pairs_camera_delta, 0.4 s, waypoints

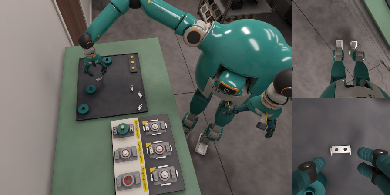R -281 -140 1090, 0 53 85, 93 -32 20, 42, tips 0 -30 146, 12 29 147, -12 29 147. L 353 88 665, 0 53 85, -87 -42 26, 126, tips 0 75 145, 12 -74 147, -12 -74 147. Base. Camera 916, 1 -53 -85

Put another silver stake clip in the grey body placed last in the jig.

R: position x=-2 y=+23 z=+32 rotation rx=+0.1 ry=-0.1 rz=-0.1 grip=-1 thumb thumb_x=+0 thumb_y=+0 thumb_z=+0 index index_x=+0 index_y=+0 index_z=+0 | L: position x=+0 y=+0 z=+0
